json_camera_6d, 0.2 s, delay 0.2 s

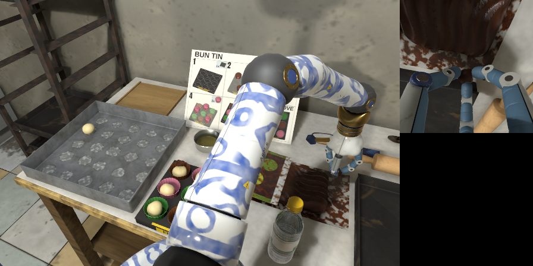R 410 108 830, 11 77 63, 63 -54 55, 20, tips 0 -18 146, 15 9 146, -15 10 146. Base. Camera 706, -3 -76 -64
{"arm": {"position": [0.410, 0.108, 0.830], "rotation": [-0.766, -0.335, 0.549, 0.633, -0.541, 0.554], "gripper": 0.020, "thumb": [0.000, -0.018, 0.146], "index": [0.015, 0.009, 0.146], "middle": [-0.015, 0.010, 0.146]}, "base": [0.000, 0.000, 0.000]}

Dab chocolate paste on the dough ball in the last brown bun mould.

{"arm": {"position": [0.320, 0.114, 0.810], "rotation": [-0.809, -0.316, 0.496, 0.581, -0.558, 0.592], "gripper": 0.017, "thumb": [0.000, -0.016, 0.146], "index": [0.015, 0.009, 0.145], "middle": [-0.013, 0.008, 0.146]}, "base": [0.000, 0.000, 0.000]}
